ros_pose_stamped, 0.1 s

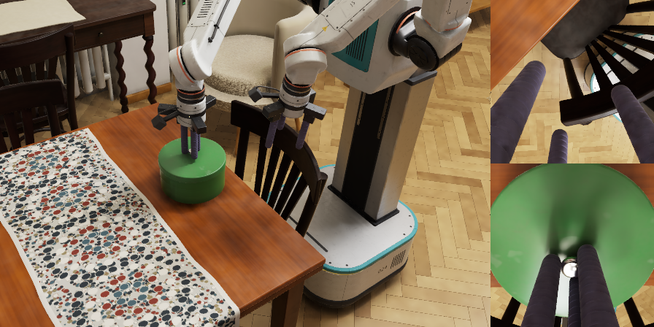R 685 49 105, 1 0 -100, 72 -69 0, 20. L 512 188 162, 0 -17 -99, -49 -86 15, 70. Camera 1237 976 937, -48 -61 -63, -81 59 4
right_pose: {position: {x: 0.6849, y: 0.0492, z: 0.1050}, orientation: {x: 0.919, y: 0.393, z: 0.003, w: 0.001}}
right_gripper: {position: 0.0200}
left_pose: {position: {x: 0.5123, y: 0.1882, z: 0.1616}, orientation: {x: 0.964, y: -0.254, z: 0.023, w: 0.082}}
left_gripper: {position: 0.0698}

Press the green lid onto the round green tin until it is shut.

right_pose: {position: {x: 0.6841, y: 0.0493, z: 0.0930}, orientation: {x: 0.919, y: 0.393, z: 0.004, w: 0.001}}
right_gripper: {position: 0.0000}
left_pose: {position: {x: 0.5116, y: 0.1881, z: 0.1620}, orientation: {x: 0.964, y: -0.254, z: 0.023, w: 0.081}}
